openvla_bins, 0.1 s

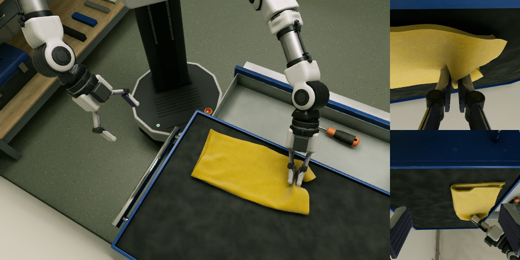R -176 -20 762, 55 59 58, 43 -80 41, 96. L 264 126 793, -6 95 30, 91 18 -38, 7. Camera 1766, -5 -48 -88

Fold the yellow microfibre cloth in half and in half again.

128 128 128 128 128 128 255 128 128 128 128 128 128 13
